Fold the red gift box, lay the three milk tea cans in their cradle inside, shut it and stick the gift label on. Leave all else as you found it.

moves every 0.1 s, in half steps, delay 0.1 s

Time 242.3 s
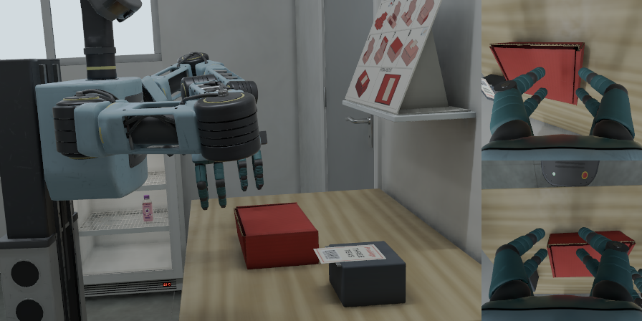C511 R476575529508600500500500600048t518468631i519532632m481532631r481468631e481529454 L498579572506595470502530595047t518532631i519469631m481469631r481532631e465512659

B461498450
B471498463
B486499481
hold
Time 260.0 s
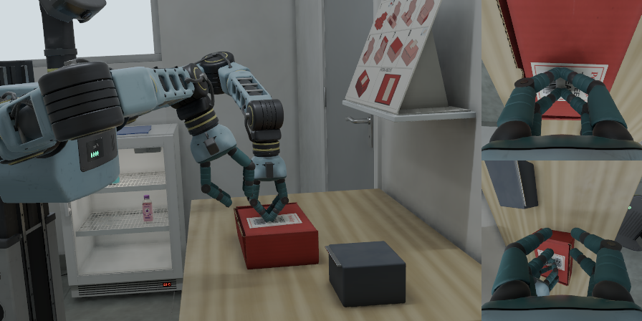C511 R493567507538592504408538491026t519479631i519521631m481521631r481479631e444516434 L512591551501600500600500508000t519503629i519494630m481495631r481504631e486514619

L533504504
hold
hold
hold
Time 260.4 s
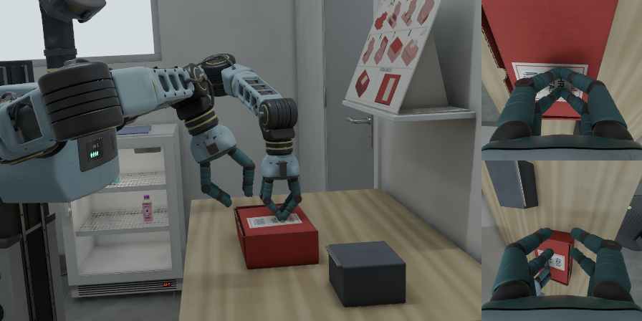C511 R493567507538592504408538491026t519479631i519521631m481521631r481479631e444516434 L518591552501600500600499508000t519503629i519494630m481495631r481504631e486515618

hold
L500490500t500476483i500537469m500539467r500462467
L498478501t500496495i500516488m500517487r500485488
L494450510t500521502i500485500m500485500r500516500
R496498502 L486424527t500526502i500473501m500472500r500528500
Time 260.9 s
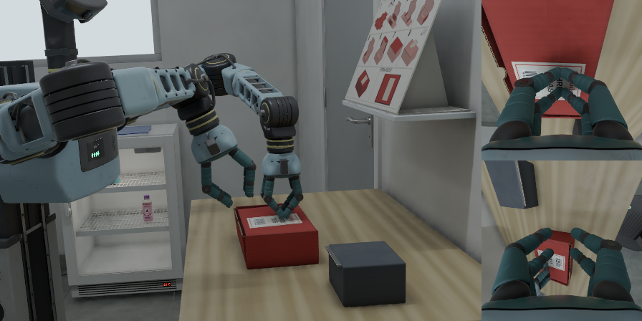C511 R493567507538593504408538491026t519479631i519521631m481521631r481479631e444516434 L518588552501600500600499508000t519508629i519494628m481494629r481506630e486514619

L476408551t500525503m500473502
L467408575
L460418597t500506500
L455430610r500503500
